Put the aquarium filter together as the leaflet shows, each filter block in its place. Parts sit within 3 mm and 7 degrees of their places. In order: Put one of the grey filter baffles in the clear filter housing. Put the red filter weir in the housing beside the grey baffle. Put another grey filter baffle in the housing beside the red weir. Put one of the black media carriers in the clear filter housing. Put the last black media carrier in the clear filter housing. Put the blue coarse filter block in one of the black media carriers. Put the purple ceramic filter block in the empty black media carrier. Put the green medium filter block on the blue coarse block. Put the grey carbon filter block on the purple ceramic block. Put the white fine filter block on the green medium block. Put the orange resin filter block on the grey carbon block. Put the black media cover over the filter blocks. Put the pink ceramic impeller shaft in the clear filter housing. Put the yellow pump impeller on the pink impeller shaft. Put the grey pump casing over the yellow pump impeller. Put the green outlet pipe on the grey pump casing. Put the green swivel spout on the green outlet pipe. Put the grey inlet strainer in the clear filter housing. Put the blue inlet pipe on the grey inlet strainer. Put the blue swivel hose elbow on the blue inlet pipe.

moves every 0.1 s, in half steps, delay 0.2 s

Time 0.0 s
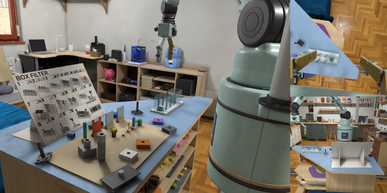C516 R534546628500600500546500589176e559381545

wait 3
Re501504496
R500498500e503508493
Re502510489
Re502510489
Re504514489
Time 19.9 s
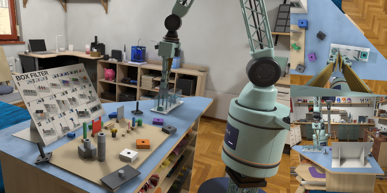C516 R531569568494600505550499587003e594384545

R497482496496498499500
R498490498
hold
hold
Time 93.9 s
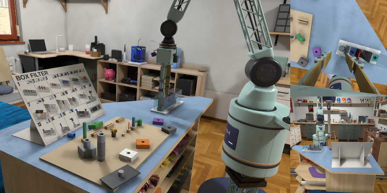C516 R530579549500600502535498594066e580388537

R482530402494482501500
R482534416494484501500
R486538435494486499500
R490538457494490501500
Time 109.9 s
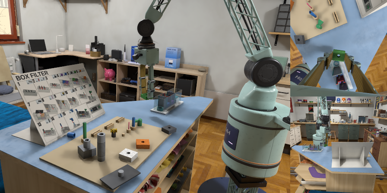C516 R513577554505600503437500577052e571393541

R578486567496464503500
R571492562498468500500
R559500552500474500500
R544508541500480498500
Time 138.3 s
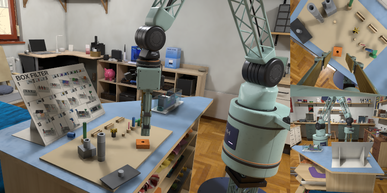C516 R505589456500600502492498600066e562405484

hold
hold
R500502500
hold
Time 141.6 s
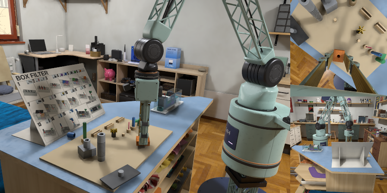C516 R505596458500600500493500600046e557408483

R529468598500512498500
R532476606502512498500
R532478608504512497500
R532480608506514497500
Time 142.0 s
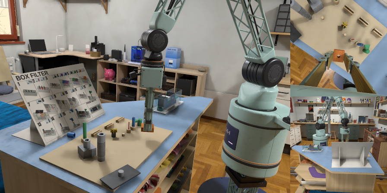C516 R510589476499600498501502600046e564400497

R532480608506514497500
R532482606504514497500
R532482608504514497500
R532482608506514497500
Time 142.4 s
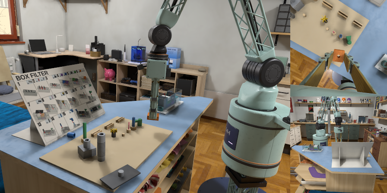C516 R517584501499600497512503599046e569395511

R532480608506514497500
R532480608506514499500
R530480608506516499500
R532482608506516497500
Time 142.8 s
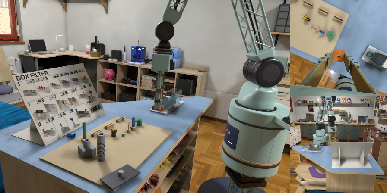C516 R524580523499600497522503598046e576390525

R532482608506514497500
R532482608506514497500
R532482608506514497500
R533482610507514497500
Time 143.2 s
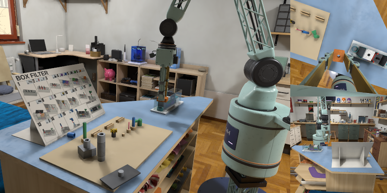C516 R530576545499600497532503595046e584387537

R533482610507514497500
R532484608507514497500
R532488608506514497500
R529496602506512497500
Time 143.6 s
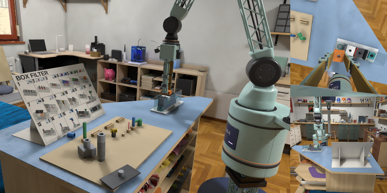C516 R536573564499600497540503592046e591385547

R527504593506510497500
R522516573507508497500
R516522554507506497500
R508524531506504497500
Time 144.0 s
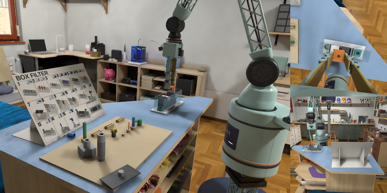C516 R541573583499600497547503588046e593386557

R503520514
R499512504
R500504500502502500500
hold
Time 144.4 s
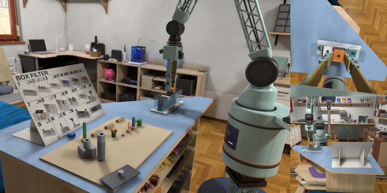C516 R543577587500600499549500587046e590388560

hold
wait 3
R498502502
R498506502
R498510502502498500500
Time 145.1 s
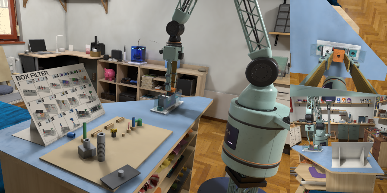C516 R543577587500600499549500587046e590388560

R498512502
R498512502
R500512502
R500512500
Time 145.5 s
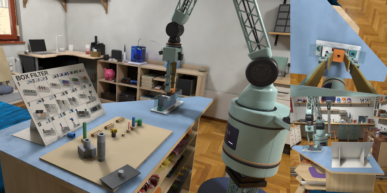C516 R542580588500600500549499587046e587389561

R500510500
R500508500
R502506500
hold
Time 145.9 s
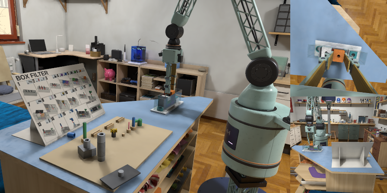C516 R542582588501600500549499587046e585390562

hold
R500500500
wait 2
R500500500500500500514
R500500500500500500513
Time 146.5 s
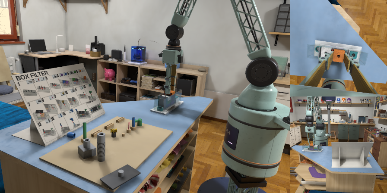C516 R542582588500600500549499587046e585390563

hold
hold
hold
hold
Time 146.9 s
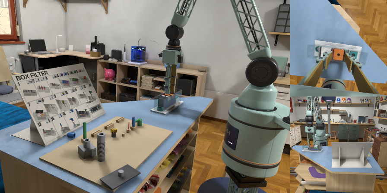C516 R542582588500600500549499587059e585390563

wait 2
R499484496
R496468489
R488464457
R478476425
R468488394
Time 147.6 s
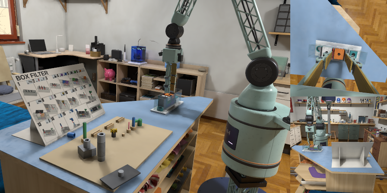C516 R542578586500600501549499587059e589388558

R466496382
R465504376
R465506376
R465506376
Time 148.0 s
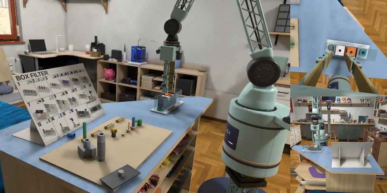C516 R535576562501600503549497587059e586387544

R465508376
R467508376492498501500
R464508374
R464506370
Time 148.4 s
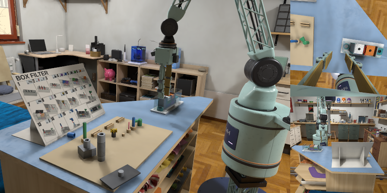C516 R528577540501600504549496587059e581388531

R462508365
R462508361
R459508357
R459508357492498501500
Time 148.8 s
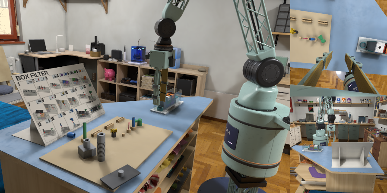C516 R521578514501600504548497588059e576391516

R459508357
R459508357
R461508357
R459508357
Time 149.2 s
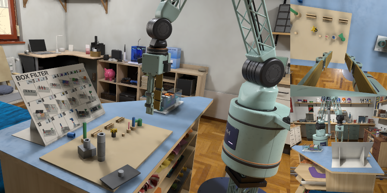C516 R512579485501600503547497588059e571395500

R459508357
R459508357492498501500
R459510357
R459510357
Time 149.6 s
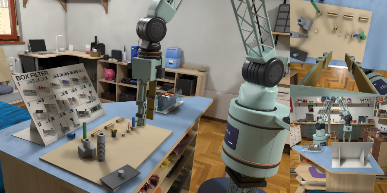C516 R503581453501600503547497588059e566402484

R459510359
R460508363
R463512377
R468514392
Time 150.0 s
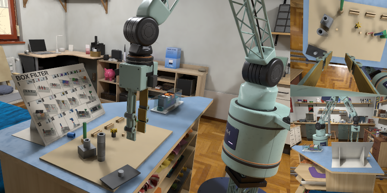C516 R496582428501600502547498588059e561412468

R474520413494498503500
R481522432
R488524457
R494520479
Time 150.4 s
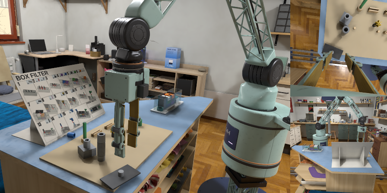C516 R490586406501600502546498589059e558420457

R497514493
hold
hold
hold
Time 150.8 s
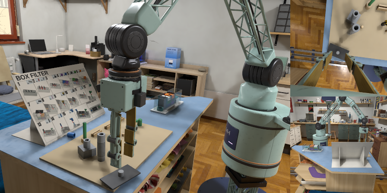C516 R489588403500600501546499589059e556422456

hold
R498508500500500500481
R496518501
R496524501
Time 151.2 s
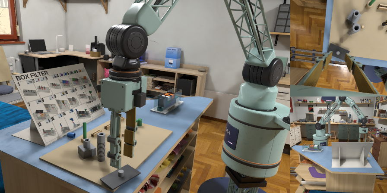C516 R489588403500600500546500589059e556422456

R496524501
R498524500
R498526500
R500528500
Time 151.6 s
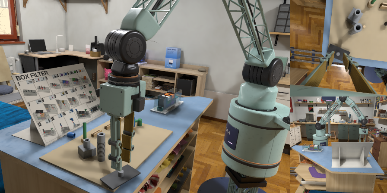C516 R488593403500600500546500589040e554425454

R500530500
R500528500
R500522500
R500512500
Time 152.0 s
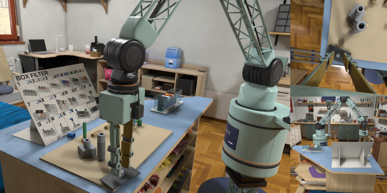C516 R488599403500600500546500589040e551428453

hold
hold
hold
hold
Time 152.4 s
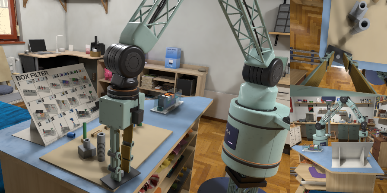C516 R488601403500600500546500589040e551429452

R500502500500500500490
R500502500500500500490
R500502500500500500490
R500502500500500500475
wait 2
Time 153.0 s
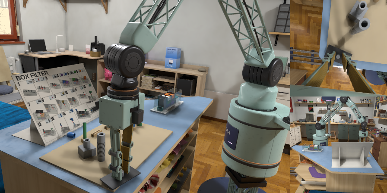C516 R488601403500600500546500589030e551429452

hold
hold
hold
hold
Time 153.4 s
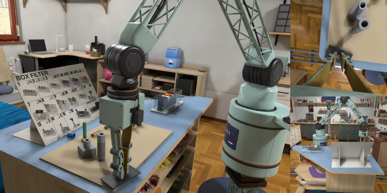C516 R488601403500600500546500589016e551429452

R500482498
R501466504
R510454531
R518458562500498500500
R529462598500496500500
R533470622502496498500
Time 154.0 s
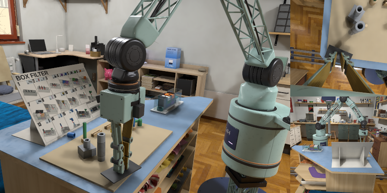C516 R489595407499600500546500589016e555422458

R538478635502496498500
R540482637504496497500
R540484637506496497500
R540484639506494497500
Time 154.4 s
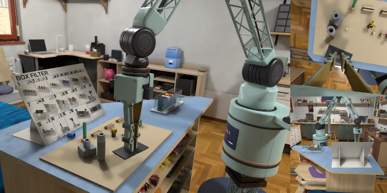C516 R496589432498600498543503590016e560410474

R538482637506494497500
R538482637506496497500
R540484637506496497500
R540486639506494497500
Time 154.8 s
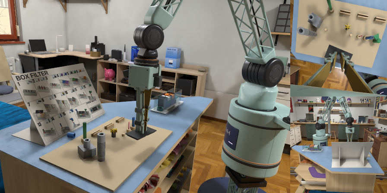C516 R504585460498600498539503592016e565401491

R540484637506494497500
R538484637506496497500
R538484637506496497500
R538484637506494499500
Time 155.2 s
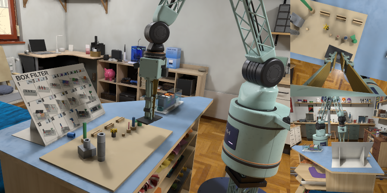C516 R512582488498600497536503593016e571394508

R540484639508494499500
R540482637508494499500
R537484633507496497500
R536484628507496497500
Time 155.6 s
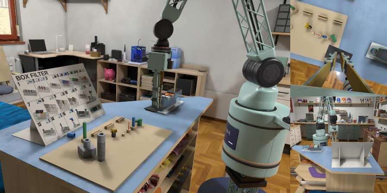C516 R521578519498600497531503595016e578389524

R536488626507496497500
R536486628507496497500
R534486628507496497500
R536486626507496497500
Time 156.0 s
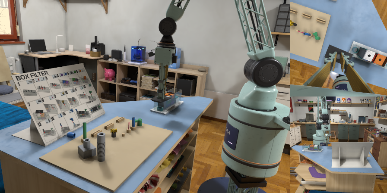C516 R528576542498600497529503596016e585387538

R534488618508496499500
R531494610507496497500
R526502593
R520510574506498497500
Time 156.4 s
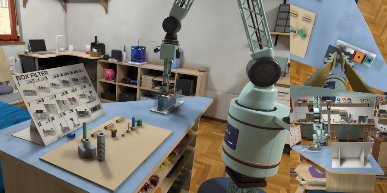C516 R535573567498600497526503597016e591385550

R513516548
R505520528
R500516510
hold
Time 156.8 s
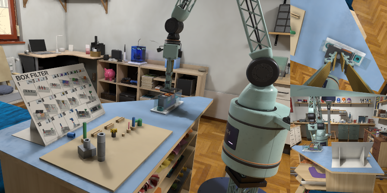C516 R539575580498600498525502597016e590387556

hold
R498500500
hold
hold
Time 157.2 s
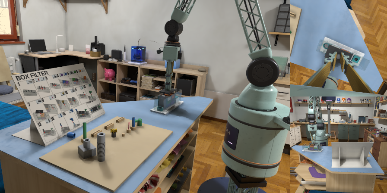C516 R539576580499600500524500597016e589387556

hold
hold
R500502500
R500506502502500498500
R498508502501500496500
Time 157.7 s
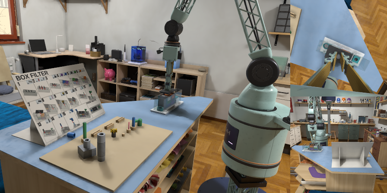C516 R538577581499600500525500597016e589388556

R498510502501500496500
R498510502
R500510502
R502510500
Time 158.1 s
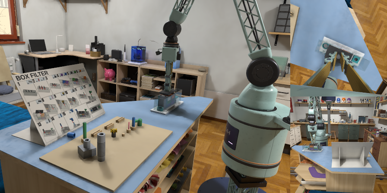C516 R538579581501600500525499597016e586389557

R500508500
R500508500
R500504500
R500504500
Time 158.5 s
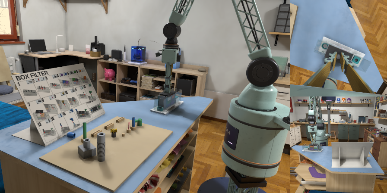C516 R538580581501600501525499597016e584390558

R500504500
R500504500
hold
hold
